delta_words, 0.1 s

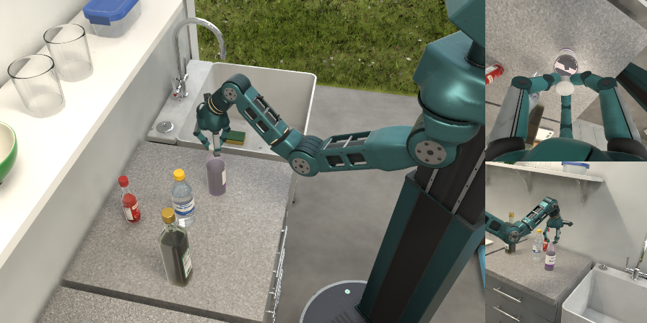R -94 924 996, -2 100 1, 96 2 -29, 24, tips 0 -19 151, 14 8 149, -22 13 150. Camera 1120, -1 71 71, 100 1 0

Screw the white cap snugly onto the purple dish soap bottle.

R left 1 down 2 tipright 1 close 13t500502499i496498499m504498500
